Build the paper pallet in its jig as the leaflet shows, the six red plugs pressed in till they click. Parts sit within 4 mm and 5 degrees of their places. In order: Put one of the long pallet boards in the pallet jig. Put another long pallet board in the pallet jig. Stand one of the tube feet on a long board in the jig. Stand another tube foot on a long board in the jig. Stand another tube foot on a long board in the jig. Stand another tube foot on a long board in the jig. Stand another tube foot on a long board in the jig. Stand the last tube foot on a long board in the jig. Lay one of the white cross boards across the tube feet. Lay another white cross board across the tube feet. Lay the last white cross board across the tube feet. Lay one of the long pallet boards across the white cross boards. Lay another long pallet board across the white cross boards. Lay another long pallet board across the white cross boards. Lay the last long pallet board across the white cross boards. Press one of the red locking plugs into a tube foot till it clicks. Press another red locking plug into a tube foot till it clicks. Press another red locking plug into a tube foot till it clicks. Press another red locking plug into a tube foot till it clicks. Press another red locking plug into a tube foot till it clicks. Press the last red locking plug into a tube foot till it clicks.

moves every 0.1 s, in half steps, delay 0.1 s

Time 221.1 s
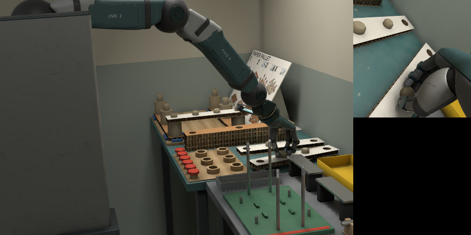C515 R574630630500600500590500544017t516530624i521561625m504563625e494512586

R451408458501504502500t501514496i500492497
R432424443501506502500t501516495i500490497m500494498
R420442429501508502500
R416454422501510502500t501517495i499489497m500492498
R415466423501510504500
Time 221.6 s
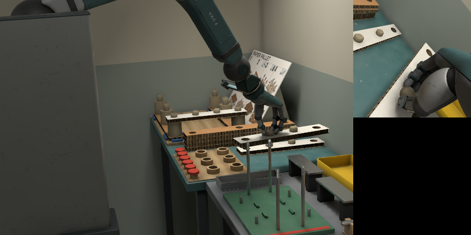C515 R559610616501600501592499539017t516530623i522561625m504563625e488482580

R415472423501510504500
R414480421500510503500
R414486421500510500500
R428494432498508501500
R450498451498506501500
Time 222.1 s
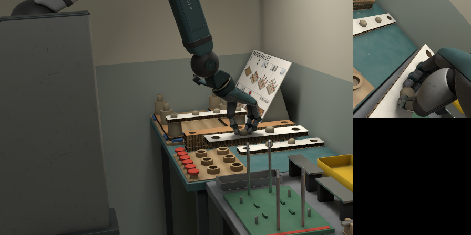C515 R537604597500600503595499531017t516530624i521560625m504563626e482468572

R475500474
R492500491t501512497i500494498m500494498
hold
hold
Ri499494498
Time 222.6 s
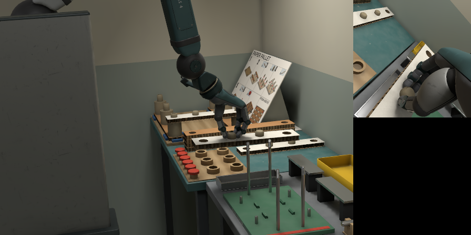C515 R532604592500600502596500529017t516530624i522561625m504563626e481467571

B503500500
B510500500
B517500500
B524500499
B531500498
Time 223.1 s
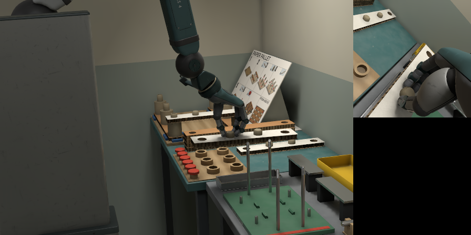C515 R531604599500600502596500529017t516530624i521561625m504563626e480467577

B539500497
B545500497
B550500498
B555500498
B560500498
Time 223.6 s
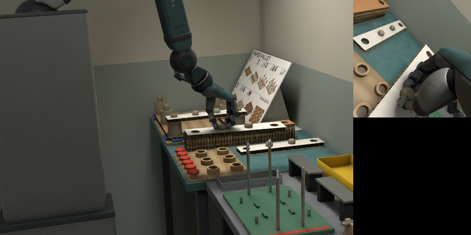C515 R527604618500600502596500529017t516530624i521561625m504563626e476467594

B565500498
B569500498
B571500498
B573499497
B575499497
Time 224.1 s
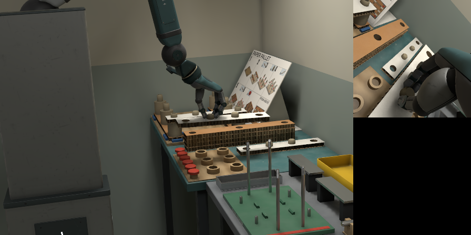C515 R520604652500600502596500528017t516530624i521561625m504563626e470467627

B576500499
B576500501
B576500499
B575500497
B572500498
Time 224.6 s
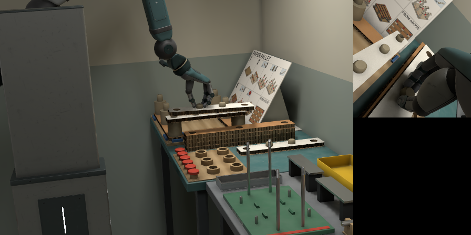C515 R513604690500600502596500527017t516530624i521561625m504563626e463467665

Rt500512497m501494497 B569500498
B566500498
B562500498
B558500498
B553500498
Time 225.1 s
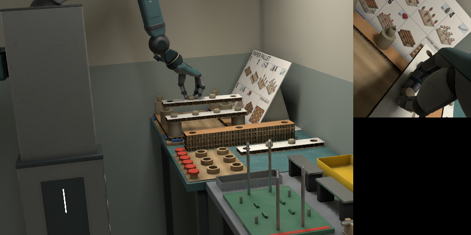C515 R507604726500600502596500526017t516530624i521561625m504563625e455467706

B547500498
B540500499
B534500499
B527500499
B520500499
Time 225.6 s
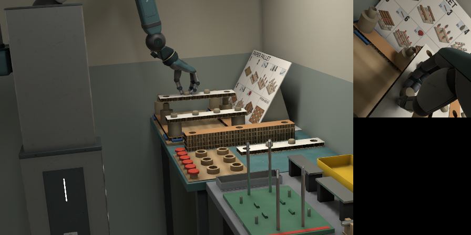C515 R504604744500600502597500526017t516530624i521561625m504563625e452467723

B513500500
hold
hold
hold
R498500510501498499500 B500500500
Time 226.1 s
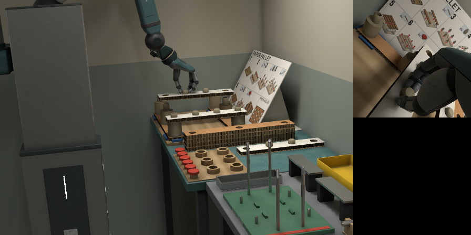C515 R503604748500600502597500526017t516530624i521561625m504563625e451467728

R498502521500496497500
R498508521500496497500
R499512514501496499500
R500520508
R500526503
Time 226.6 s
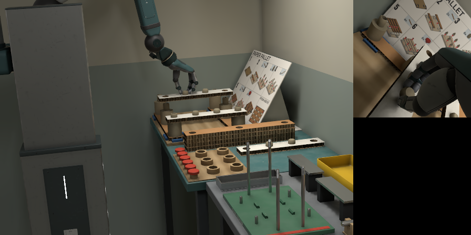C515 R503606752501600503596498529017t516530624i521561625m504563625e453469731

R501526501
R500522500500500500500
R500512500
Rt500512496i500495498
R500500500
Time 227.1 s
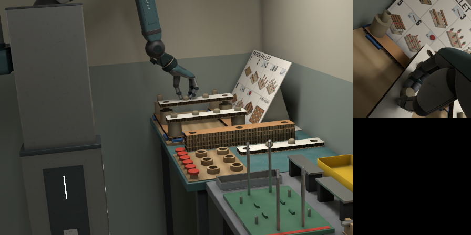C515 R503611752501600503596498529017t516530624i521561625m504563625e455473732

hold
hold
R499506501
R499510501
R497510500
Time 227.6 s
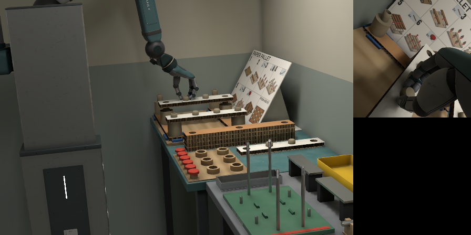C515 R503612752501600503596498529017t516530624i522561625m504563625e455474732

R497508497
R499506496
R503506497
R504506502
R503506503
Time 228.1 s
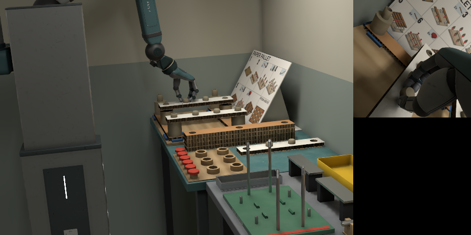C515 R503614752501600503596498529017t516530624i522561625m504563625e457476732

R500506503
R499508501
R497508500
R497506500
R500504500
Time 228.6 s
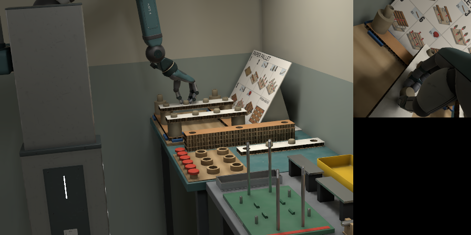C515 R503615752501600503596498529017t516530624i522561625m504563625e457477733

R500502500
hold
hold
Rt500509498i499496500m500495498
R500502500t500503499i500499500m500498499
R500500500t500499500i500501500m500501500
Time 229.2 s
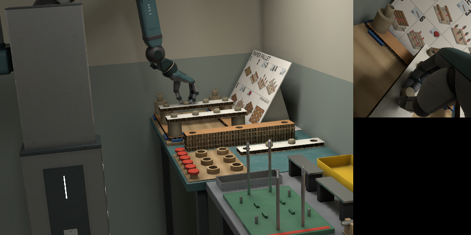C515 R503616752501600503596498529017t516530624i522561625m504563625e458478733

R500496500t500497500i500503499m500503500
R500482500t500495500i500505500m500505500
R500468500t500486500i500515500m500515500
R500464500t500489500m500513500
R497470500m500508500
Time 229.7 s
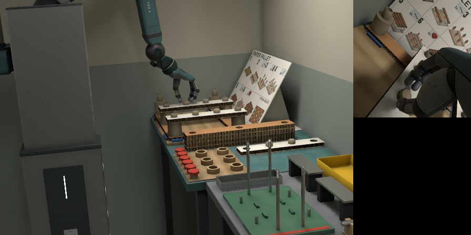C515 R503611752501600503596498529037t516520624i522571625m504573625e455473732

R500480500
hold
hold
hold
hold
B497500500
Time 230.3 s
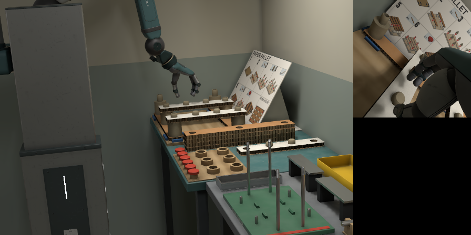C515 R503608752501600503596498529047t516516624i522578625m504578625e454471731

B490500500
B481500501
B473500501
B466500501
B460500501
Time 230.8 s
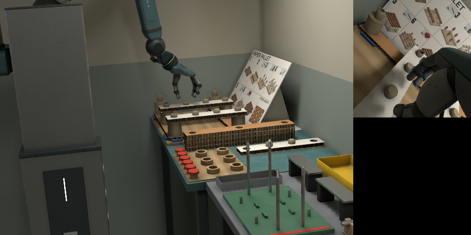C515 R504608743501600503596498529047t516516624i522578625m504578625e456471721

B453500502
B447500502
B441500502
B437500502
B432500502
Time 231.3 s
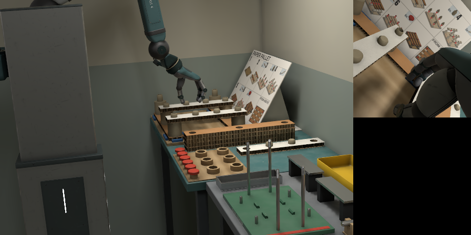C515 R508608721501600503596498529047t516516624i522578625m504578625e459471700

B429500502
B427500502
B426500502
B425500502
B425500502
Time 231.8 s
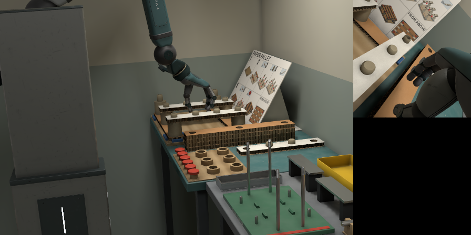C515 R515608682501600503595498530047t516516624i522578625m504578625e467471657

B425500502
B427500502
B430500502
B434500502
B438500502
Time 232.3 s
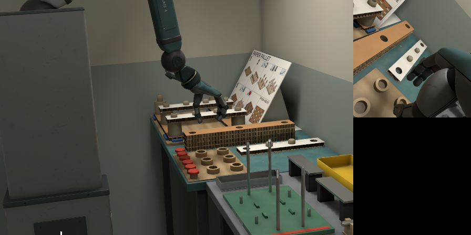C515 R522608645501600503595498530047t516516624i522578625m504578625e474471621

B443500502
B449500501
B455500501
B461500501
B468500501
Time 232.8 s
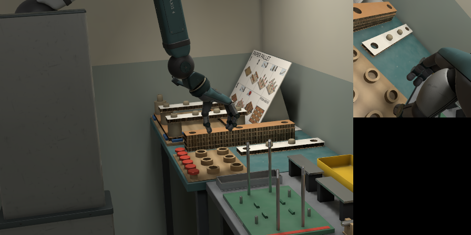C515 R527608619501600503595498531047t516516624i522578625m504578625e479471596

B476500501
B484500500
B492500500
hold
hold
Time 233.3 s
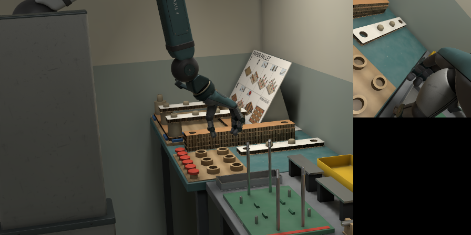C515 R528608610501600503595498531047t516516624i522578625m504578625e480471589

hold
hold
R517502522500496500500
R538506552500492500500
R558506582500488500500
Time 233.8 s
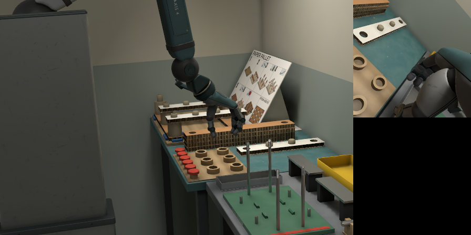C515 R531608613501600503594498533047t516516624i522578625m504578625e480473591

R571506603498484501500
R580504616498484501500
R586504619499484498500
R588506619499486498500
R587508618499488498500
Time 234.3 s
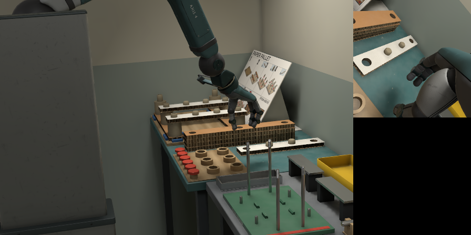C515 R550610640500600501589500545047t516516624i522578625m504578625e483487602

R582516615500488500500
R575530607500490497500
R561558585500492497500
R543580558
R522576528502498499500
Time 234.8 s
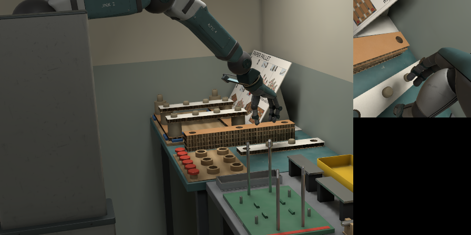C515 R569619666499600499585501553047t516516624i522578625m504578625e486520610

R507556508
R500528500
hold
hold
hold
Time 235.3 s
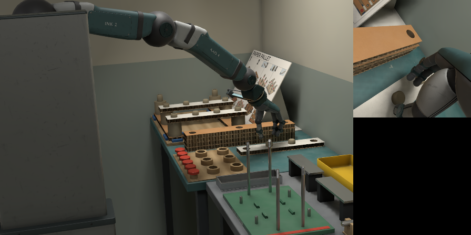C515 R571629668500600500585501553047t516516624i522578625m504578625e485531610

R500482500
R500460500
R500438500
R500430500
R500436500
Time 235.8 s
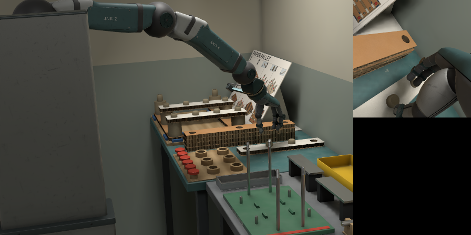C515 R571620668500600500585500553047t516516624i522578625m504578625e486518610

R502452499
R500474497
hold
hold
hold
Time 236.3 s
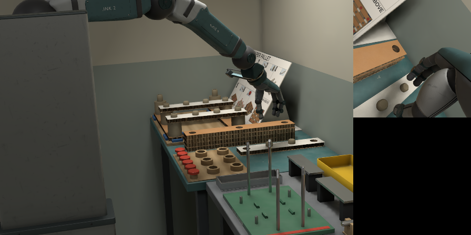C515 R571612668500600500585500553047t516516624i522578625m504578625e485512610

R502500499 B498500501
B493500501
B491500501
B494500500
hold
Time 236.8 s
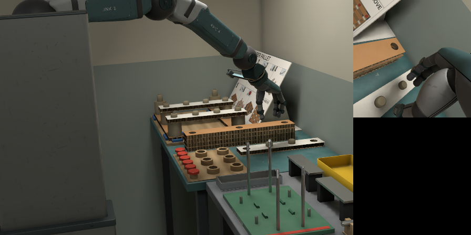C515 R572611665500600500585500553047t516516624i522578625m504578625e486512607

hold
R496518511
R496538514500498500500
R496560514
R498572510
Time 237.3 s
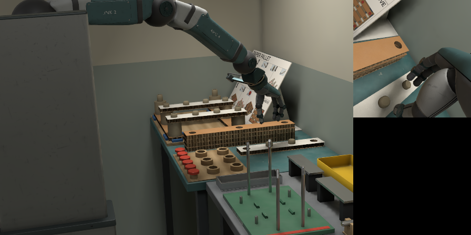C515 R571619668499600500584501554047t516516624i522578625m504578625e486521608

R497566503
R497548500
R498524501
hold
R500500500
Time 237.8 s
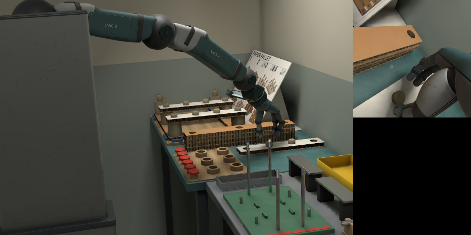C515 R571629668500600500584501554047t516516624i522578625m504578625e484533608

hold
hold
R501478502
R501456502
R500436500
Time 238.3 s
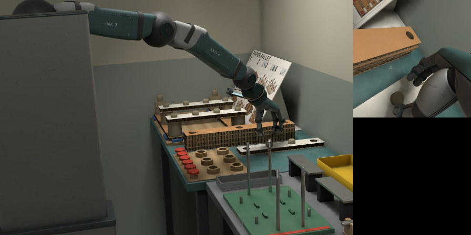C515 R571626668500600500584500554047t516516624i522578625m504578625e485531608

R497432500
R498438501
R498452501
R500474500
R500490500
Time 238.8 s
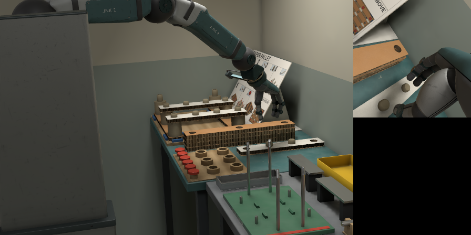C515 R571611668500600500584500554047t516516624i522578625m504578625e485513608

hold
R500500500500500500500
R500504500
R499522498
R500544500
R503562500
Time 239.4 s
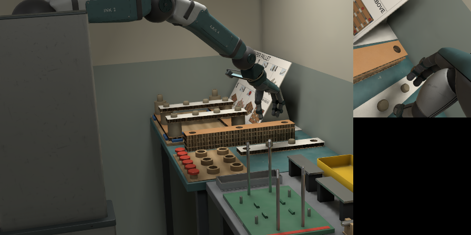C515 R571613668500600500584500554047t516516624i522578625m504578625e485515608

R501570502
R500560500
R500544500
R502522499
hold
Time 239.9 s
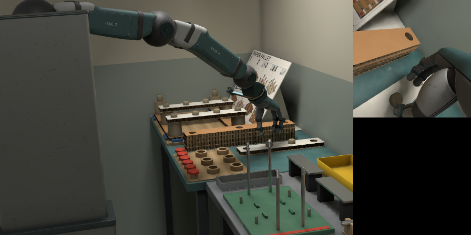C515 R571629668500600500584501554047t516516624i522578625m504578625e485533608

hold
hold
R500480500
R500458500
R501438502
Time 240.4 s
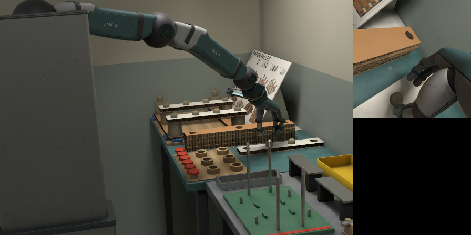C515 R571625668500600500584500554047t516516624i522578625m504578625e485528608

R498432501
R498438501
R500452500
R502474499
hold
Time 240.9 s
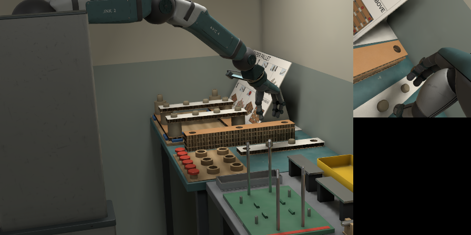C515 R571612668500600500584500554047t516516624i522578625m504578625e485515608

hold
hold
B503500500
B510500500
R498500501 B516500500
B513500500
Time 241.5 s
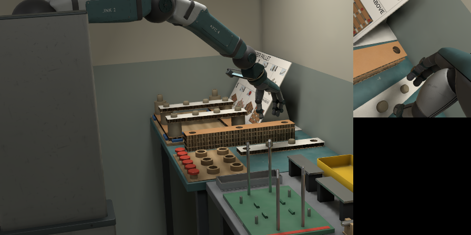C515 R571611670500600500584500554047t516516624i522578625m504578625e485514612

hold
hold
hold
hold
hold
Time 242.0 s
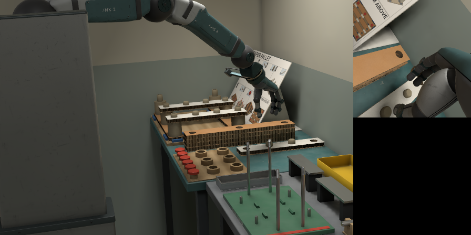C515 R570612673500600500584500554047t516516624i522578625m504578625e484514613

hold
hold
hold
hold
R502516485500502500500
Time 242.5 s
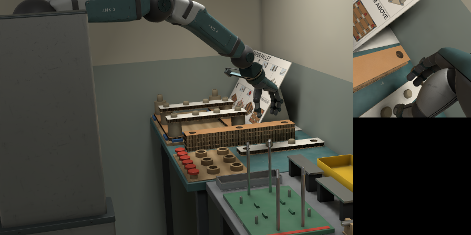C515 R570612673500600500584500554047t516516624i522578625m504578625e484514613

R505536472500504500500
R505560472500504500500
R502572485
R501566492
R500548497
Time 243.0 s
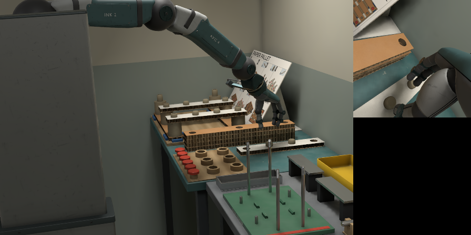C515 R571624668500600500585501552047t516516624i522578625m504578625e485525611

R500524497
hold
hold
hold
R500514503
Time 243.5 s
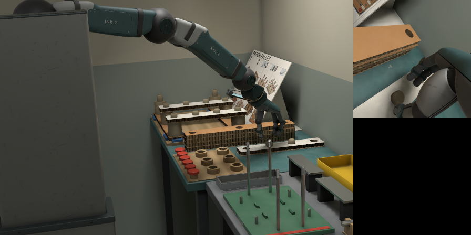C515 R571629668500600500585500552047t516516624i522578625m504578625e485529611

R500528503
R498536501
R500530500
R499520498
hold
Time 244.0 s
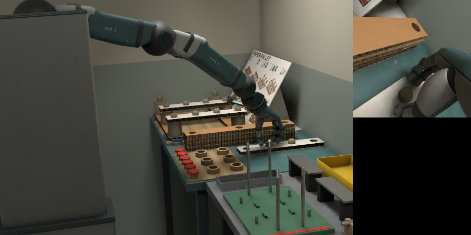C515 R571636668500600500585500552047t516516624i522578625m504578625e484537610

hold
hold
R500500500t500512501i499489500m500488500
R500502500
Rt499512500i500488500m500488500
Rt500511500i500490500
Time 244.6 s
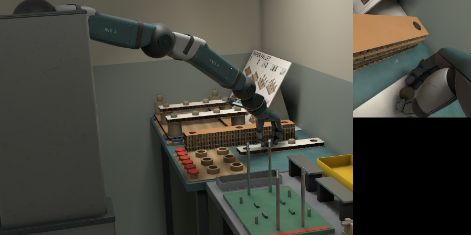C515 R571636668500600500585500552026t515526625i521567625m504566625e484539610

Rt500505500i500495500m500495500
Rt500499500i500495500m500498500
R500498500t500506498i500496499m500497499
R496478498t501514495i500492497m500495497
R492452497t502518494i499492496
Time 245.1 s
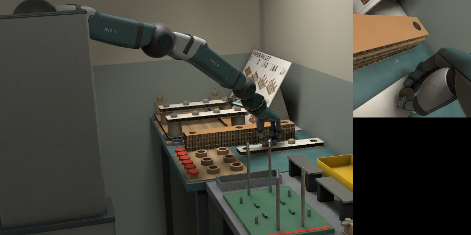C515 R571635668500600500585500552018t515529624i521561625m504563625e484536610

R482422495t501514496i499493497
R470406489t501512496
R450406480501500502500t501514496i500491497m501494498
R428418470501502502500t501516495i500490497
R412434463503502503500t501517495i499489497m501493498
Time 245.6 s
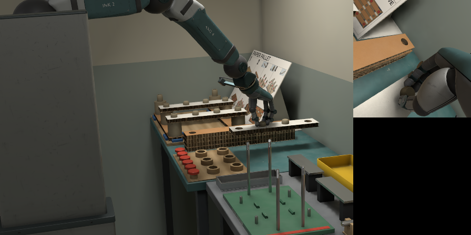C515 R563616665500600501585499552017t515531624i521562625m504564625e485508611

R402448458503504503500i499489496
R400462455503502503500m500492497
R397472455
R397484455501500502500
R401492459501498502500
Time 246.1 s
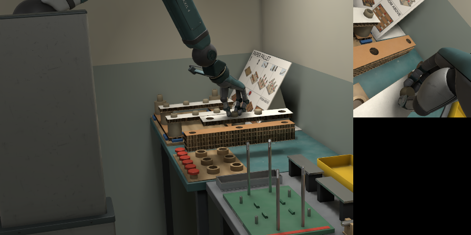C515 R535604652500600505586498551016t515531624i521561625m503563625e475476607

R419498467
R443500478
R470502489
R489502496t500512496i499493498m501495498
hold
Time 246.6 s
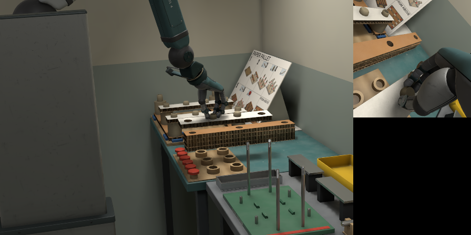C515 R522603647499600505585498552016t515531624i521561625m503563625e471471607

R500500500498500501500
hold
hold
hold
B504500500
B510500500
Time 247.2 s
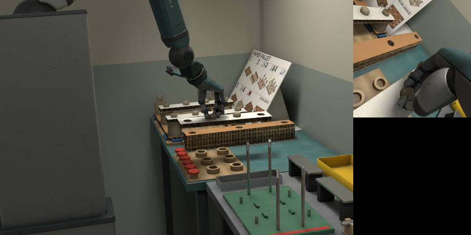C515 R522604647499600504585499552017t515530624i521561625m504563625e471471607

B518500499
B526500499
B534500499
B541500498
B547500498
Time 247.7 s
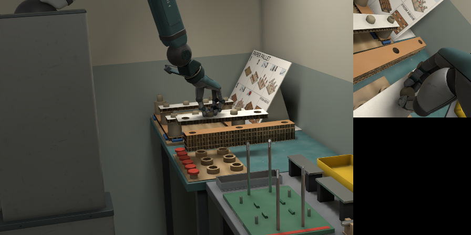C515 R520604659499600504586499552017t515530624i521561625m504563625e468471621

B553500498
B558500498
B563500497
B567500497
B571500497
